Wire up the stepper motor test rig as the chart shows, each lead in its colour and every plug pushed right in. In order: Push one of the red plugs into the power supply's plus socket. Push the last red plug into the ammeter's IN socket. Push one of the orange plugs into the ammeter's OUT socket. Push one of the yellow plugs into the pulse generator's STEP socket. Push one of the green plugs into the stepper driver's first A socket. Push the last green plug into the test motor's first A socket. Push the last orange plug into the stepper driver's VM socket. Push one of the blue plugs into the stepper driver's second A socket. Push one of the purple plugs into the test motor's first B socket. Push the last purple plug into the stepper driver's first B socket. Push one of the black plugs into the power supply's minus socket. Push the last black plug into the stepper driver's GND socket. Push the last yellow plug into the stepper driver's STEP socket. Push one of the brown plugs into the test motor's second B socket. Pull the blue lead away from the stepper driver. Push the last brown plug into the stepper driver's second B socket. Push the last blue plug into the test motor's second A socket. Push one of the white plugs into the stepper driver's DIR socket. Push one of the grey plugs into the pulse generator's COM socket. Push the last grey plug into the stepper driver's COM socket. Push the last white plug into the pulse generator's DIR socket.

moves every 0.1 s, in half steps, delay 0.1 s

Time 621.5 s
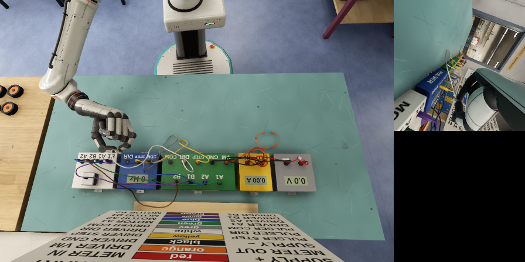C571 R429663284521527406598499521000t525554654i526578657m509565589r486561579l469560572e435596414

R504524487500500500500
R503510494
Rt501507496i502493496m500500499
Rt500504498i501496498
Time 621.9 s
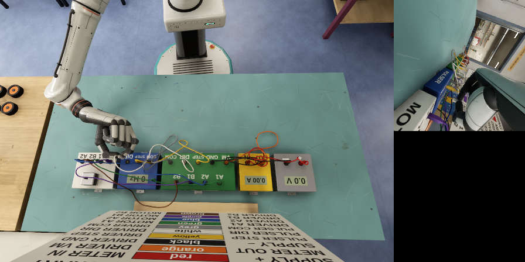C571 R429667282521527406598499521000t524554654i526578657m509565589r486561579l469560572e434600412

hold
hold
hold
R504496501
hold
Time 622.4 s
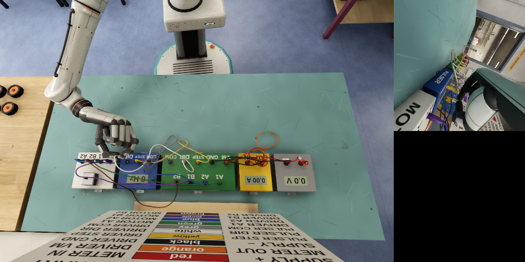C571 R430667282521527406598499521000t524553654i526578657m510565588r486561579l469560572e435599412

hold
hold
R502500502
R502502500
R500504498
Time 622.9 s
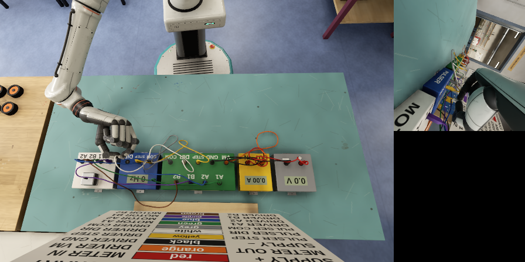C571 R430667282521528406598499521000t524553654i526578657m510565588r486561579l469560572e435600412

R500506498500500502500
R500508498
R502508498500500502500
R502508498
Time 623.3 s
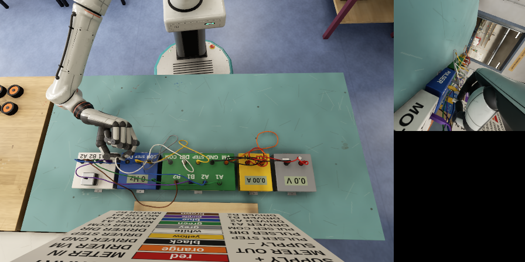C571 R430669281520528406598500521000t524553654i526578657m510565588r486561579l469560572e434601411

R502508500500500502500
R502508500
R502506500
R502502502
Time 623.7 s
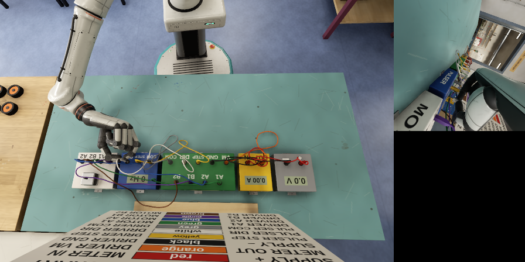C571 R430672280520528406598501521000t524553654i526578657m510565588r486561579l469560572e434603411

R501500504
R502500502
R500502502
R500502502
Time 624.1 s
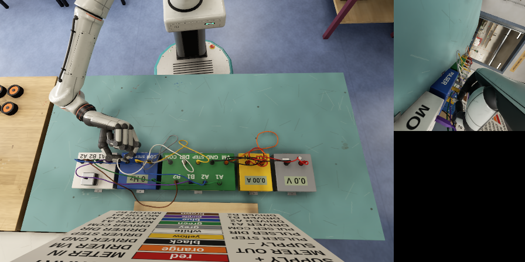C571 R430672280520528406598501521000t524553654i526578657m510565588r486562579l469560572e434603411

R502502502
R502502502
R502504502
R502504502
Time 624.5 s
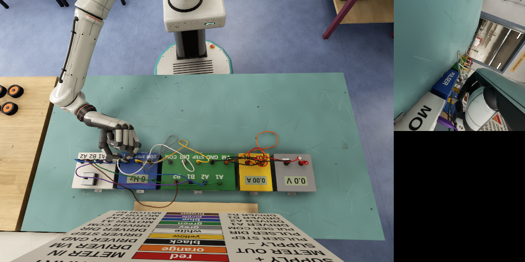C571 R430673280520528406598501521000t524554654i526578657m510565588r486561579l469560572e434603411

R502504502
R502502502t501504498m500500501
hold
hold
R502500502t501507497i501493496m500499501r500500501
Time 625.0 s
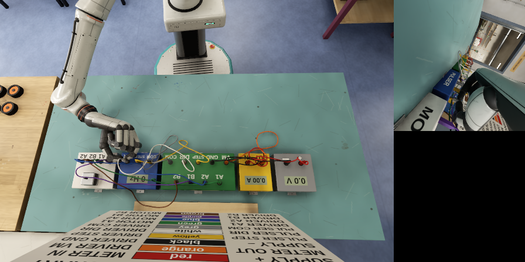C571 R430674280520528406598501521000t524554654i526578657m509564589r486561579l469560572e434604410

Rt502509496i502491495
R501504504t502510495i502490494r499500500
R501508504t502512494i502488493m500500499
R501510504t502515493i502486492
R502510502t503517491i503484490
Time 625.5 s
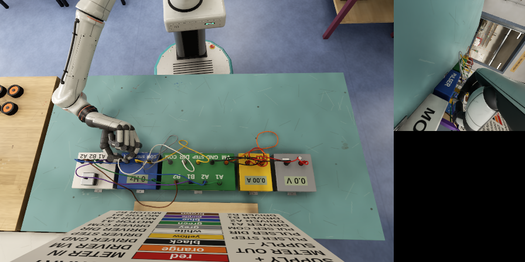C571 R430675280520528406598501521000t524554654i526578657m510564589r485561580l469560572e434604410

R501510504t504519490i504482489
R499512504t504520489i502479486
R497514508
R499510506
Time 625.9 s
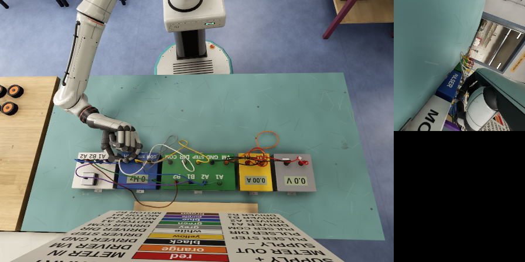C571 R430677280520527406598501521000t521555654i527578657m510564589r485561580l468560572e434606410

R501510504
R501510504
R499510504
hold
hold
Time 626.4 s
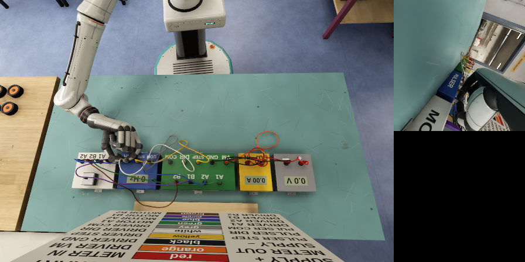C571 R430678280520528406598501521000t521555654i527578657m510564589r485561580l468560572e434606410

Rt509520489
hold
hold
R499502504t508516491i503484489r500500499
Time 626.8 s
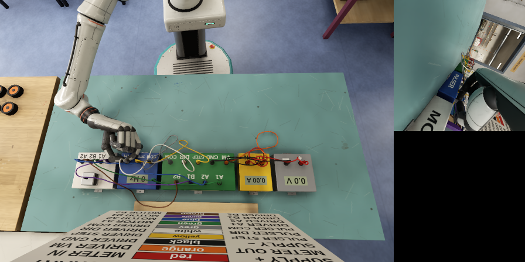C571 R430678280520528406598501521000t522555654i527578657m510564589r485561580l468560572e434606410

R500500502t507512494i502488492m500501499l500500499
R502498502t507509496i502491495
R502496502t506507497i502493496l501500500
R502494502t505506497i501494496m500500501
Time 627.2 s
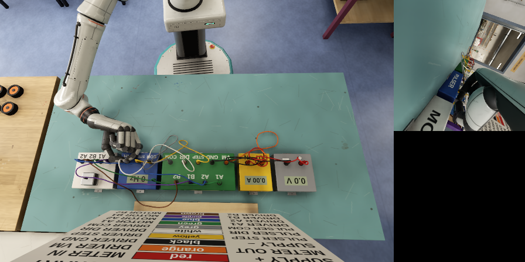C571 R430678280520528406598501521000t524554655i526578657m510565588r485561579l468560572e434606410

R502490502t503505498i500495497
R501488504t502503498i500496498
R499488504t500503498i500498498m500499502r500500501l501499501
Rr500499502l501499502
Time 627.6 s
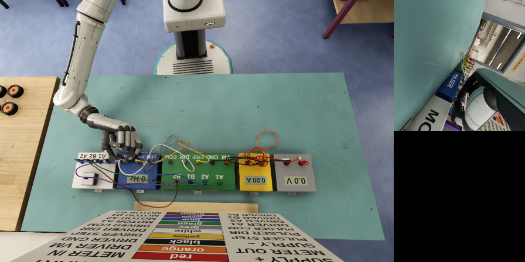C571 R430677280520528406598501521000t527553655i526578657m510564589r485561579l469559572e434605410

R502492502m500499502
Rr500500501
Rm500500501r500500501l501500501
Rt499502499i500498499
Rt500501500i500499500l501500500
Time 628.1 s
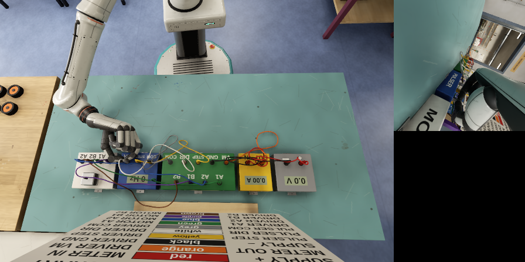C571 R430676280520528406598501521000t527553655i526579656m510563591r486560582l469559574e434605410

Rt500499500i500501500r500500499l500500499
Rt500498500i500502500
Rt500498500i500502500m500500499
Rt500497500i499503500
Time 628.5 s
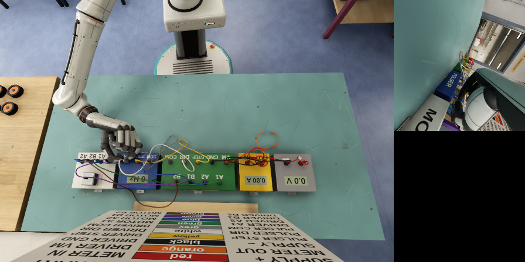C571 R430676280520528406598501521000t526552655i526580656m510563591r486560581l469558573e434605410

hold
Rt501497500i500501500
hold
R500496502
R500494502t501497501
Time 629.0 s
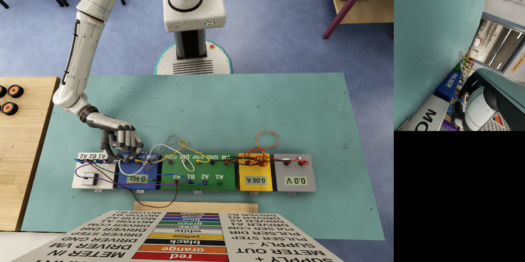C571 R430676280520528406598501521001t527551654i526582656m510563591r486560581l469558573e434604410

R500492502t500497501
R498490502
R498488502
R500490502
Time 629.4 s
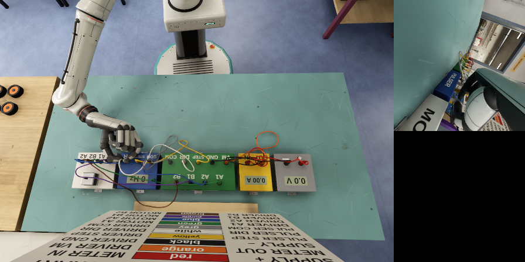C571 R430674280520528406598501521002t527550655i526582656m510563591r486560581l469558573e434604410

hold
hold
Rt497503500i500498500m499499515r500497513l501497511
Rt497506500i500496501
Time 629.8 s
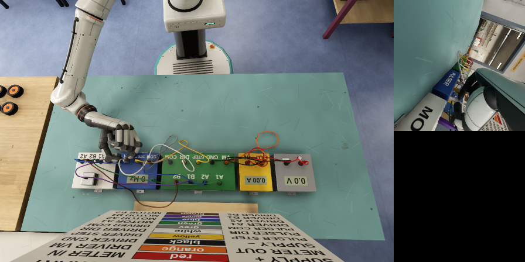C571 R430674280520528406598501521002t526549655i526582656m509562594r486559584l469557576e434604410

Ri500495500
Rt500505500i501495500
Rt500504499i500499499m500500501
Rt501501498i501498498
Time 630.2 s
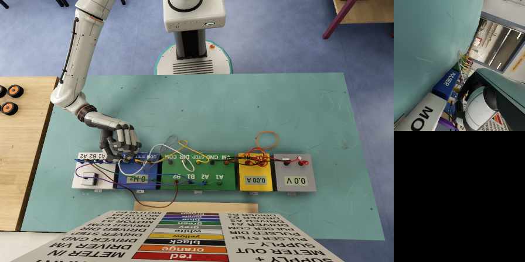C571 R430674280520528406598501521000t524554656i526579658m509562605r486557594l469555584e434604410

Rt501503497i501496497m500500497r500500497l501500498
Rt501505497i501493497m500499495r500500496l501501496
Rr500500496
Rm500500495r500500496l501501496
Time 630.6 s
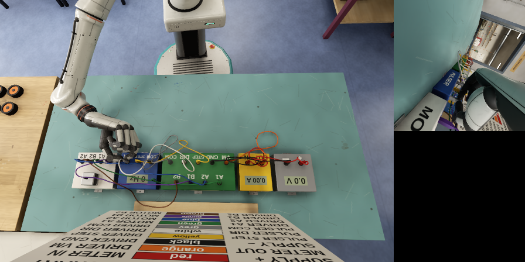C571 R430674280520528406598501521000t524554655i526578657m509561601r486557590l470556581e434604410

Rm500500495r500500496l501501497
Rr500501496l500501497
Rm500500496r500501496l500501497
Rt501506497m500500496r500501496l500501497
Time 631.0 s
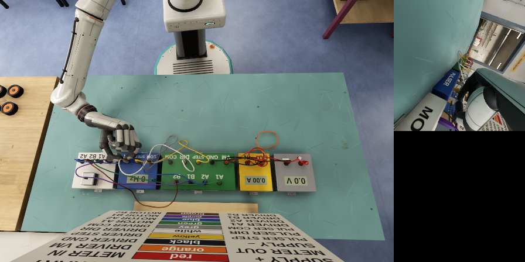C571 R430674280520528406598501521000t524554655i526578657m509561596r486558585l470558577e434604410

hold
Rm500501496r500501496l500501497
hold
hold
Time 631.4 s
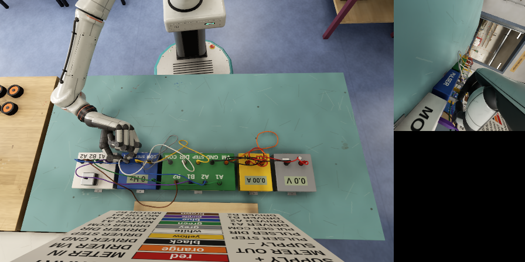C571 R430674280520528406598501521000t524554655i526578657m509562590r486559581l469559573e434604410

Rt502511495i502490495m500501500r499502500
Rt502517491i503485491m500501501l500500501
R502500502t503518490i504483490m500501500r499502500
R502502502t503519490i504482490r500501499l500500499
R502504502m500501499
R502508502
R502510502t503519489i504482489
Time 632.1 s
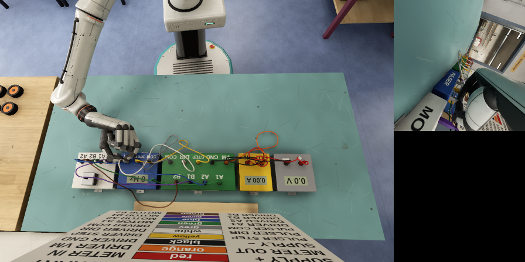C571 R430674280520528406598501521000t524554655i526578657m509564590r486561580l469559572e434604410

hold
R502508502
R502510502
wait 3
R502506502t503515492i503486492m500500499r499501499
R502504502t503511494i502489494
R502502502t503509495i502491495
R502498502t502508496i501493496
